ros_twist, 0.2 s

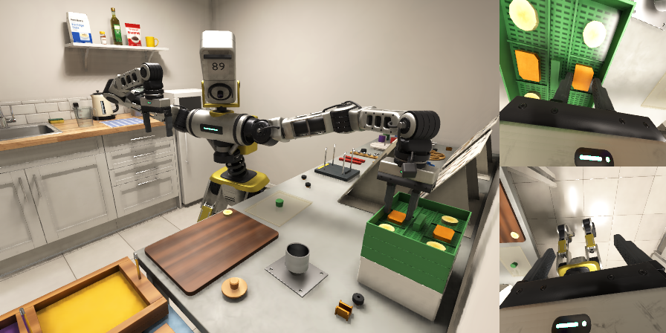R 281 -111 262, 0 0 -100, 0 -100 0, 110. L 247 705 164, 0 -1 -100, -19 -98 1, 37. Base. Camera 915 715 486, -78 -51 -35, -55 84 0

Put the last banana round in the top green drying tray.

right_twist: {linear: {x: 0.000, y: 0.000, z: 0.000}, angular: {x: 0.00, y: 0.00, z: 0.00}}
right_gripper: {position: 0.110}
left_twist: {linear: {x: 0.000, y: 0.000, z: 0.067}, angular: {x: 0.00, y: 0.00, z: 0.00}}
left_gripper: {position: 0.037}
cmd_vel: {linear: {x: 0.000, y: 0.000}, angular: {z: 0.00}}
